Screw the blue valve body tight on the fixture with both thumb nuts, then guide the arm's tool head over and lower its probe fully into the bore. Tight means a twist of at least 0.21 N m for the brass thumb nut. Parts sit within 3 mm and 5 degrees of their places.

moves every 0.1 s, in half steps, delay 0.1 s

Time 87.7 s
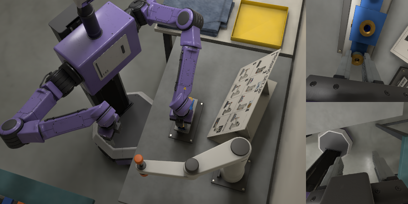C563 R432836380497600497474497404068e350783366 L503865404501600497593498464026e515778480

L500498500500650500500e528552512
L500500500500652500500
L500500500500652500500e522548512
L500500500500652500500
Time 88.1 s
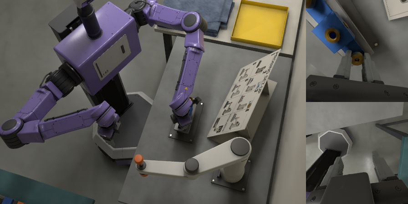C563 R432836380497600497474497404068e350783366 L503865403499600497532498405026e520787482

L500500500500652500500e516546511
L500500500500652500500
L499500502500652500500e511548505
L499500502500652500500
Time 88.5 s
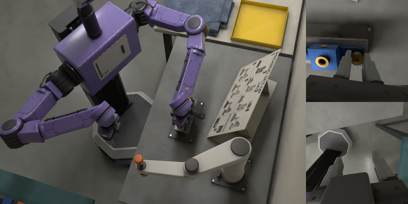C563 R432836380497600497474497404068e350783366 L502865403497600500438498422026e523796484

L499500502500652500500e507544504
L499500502500652500500
L499500502500652500500e505544504
L499500502500652500500
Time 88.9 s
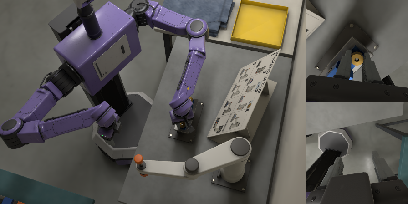C563 R432836380497600497474497404068e350783366 L502865403497600502401498488026e523801485

L499500502500644500500e500544500
L499500502500602500500
L499500502500548500515
L499500502500472500511
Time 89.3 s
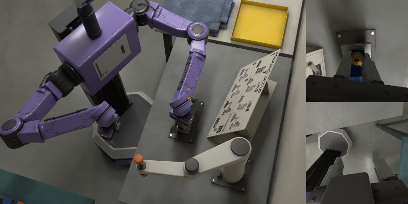C563 R432836380497600497474497404068e350782366 L501865404499600503418498558026e524808485

L499500502500412500500e501478498
L500500500500372500500
L500500500500358500500e499464498
L500498500500354500500
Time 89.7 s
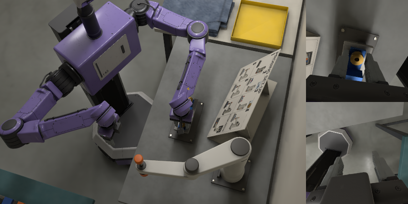C563 R432836380497600497474497404068e350783366 L502865404498600502400498504037e524804485

L500500500500352500500e495464495
L499500502500352500500
L499500502500352500500
L500498500500352500500e491458495
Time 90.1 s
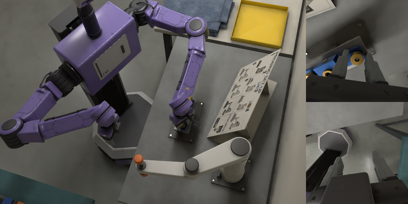C563 R432836380497600497474497404068e350783366 L502865403497600500425498434037e523799484

L500498500500352500500
L500500500500354500500e488462492
L500498500500354500500
L500498500500354500500e484458491
